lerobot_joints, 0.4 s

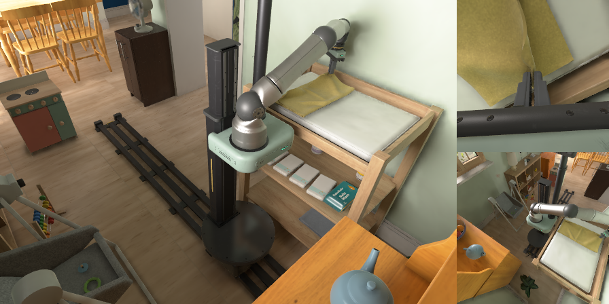R joints -76 55 42 60 -34 77 52, -30 660 979, 0 -1 -100, -88 47 0, 4. Torso joints 512. Base. Camera 739 -731 1689, -57 50 -65, 66 75 1
{"j1.pos": -76.4, "j2.pos": 54.9, "j3.pos": 42.4, "j4.pos": 60.0, "j5.pos": -34.4, "j6.pos": 76.6, "j7.pos": 51.5, "grip.pos": 3, "t1.pos": 511.8, "forward.pos": 0.0, "left.pos": 0.0, "turn_left.pos": 0.0}

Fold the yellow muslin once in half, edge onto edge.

{"j1.pos": -81.7, "j2.pos": 60.2, "j3.pos": 40.5, "j4.pos": 54.8, "j5.pos": -35.4, "j6.pos": 75.0, "j7.pos": 53.8, "grip.pos": 0, "t1.pos": 511.8, "forward.pos": 0.0, "left.pos": 0.0, "turn_left.pos": 0.0}
